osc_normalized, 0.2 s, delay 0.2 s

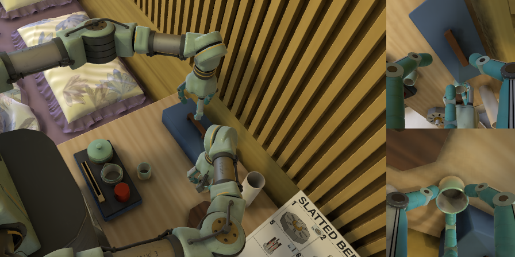R 571 -114 808, -1 0 -100, 0 100 0, 44, tips 0 -28 146, 27 16 146, -26 15 146. L 637 68 948, -1 0 -100, 100 -2 -1, 62, tips 0 40 146, 34 -19 147, -34 -19 146. Camera 182 -389 1741, 41 40 -82, 81 -57 13

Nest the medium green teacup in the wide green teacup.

[-0.005, -0.003, 0.020, 0.000, 0.000, 0.000, 0.60, 0.000, 0.000, 0.000, 0.000, 0.000, 0.000, 0.000, 0.000, 0.000, 0.000, 0.000, 0.000, 0.000, 0.000, 0.000, 0.12, 0.000, 0.000, 0.000, 0.000, 0.000, 0.000, 0.000, 0.000, 0.000]
